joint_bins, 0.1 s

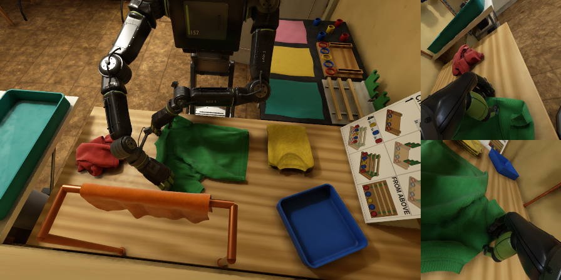R joints 71 20 -85 41 113 -54 -63, 623 -117 16, 0 0 -100, 34 94 0, 28, tips 15 25 124, 21 68 125, 4 68 125, -12 69 122, -28 71 109. L joints 53 4 -80 89 47 -58 9, 383 -170 16, 0 0 -100, -31 95 0, 28, tips 15 -25 124, 21 -69 125, 4 -69 125, -12 -69 122, -27 -71 110. Torso joints 430. Base. Camera 907 92 812, -51 -5 -86, -10 100 0

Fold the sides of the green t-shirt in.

128 127 128 126 128 128 127 75 128 128 128 128 128 128 128 128 128 128 128 128 128 128 128 127 128 128 127 128 129 128 75 128 128 128 128 128 128 128 128 128 128 128 128 128 128 128 128 128 128 128
